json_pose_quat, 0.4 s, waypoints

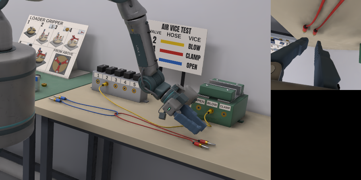R 600 -465 58, 19 -82 -53, 98 18 9, 24. Camera -696 -1135 607, 76 58 -29, 62 -78 9
{"arm": {"position": [0.600, -0.465, 0.058], "rotation": [0.394, 0.577, 0.658, -0.281], "gripper": 0.024}}

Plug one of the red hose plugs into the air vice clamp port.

{"arm": {"position": [0.603, -0.484, 0.031], "rotation": [0.397, 0.576, 0.659, -0.277], "gripper": 0.018}}
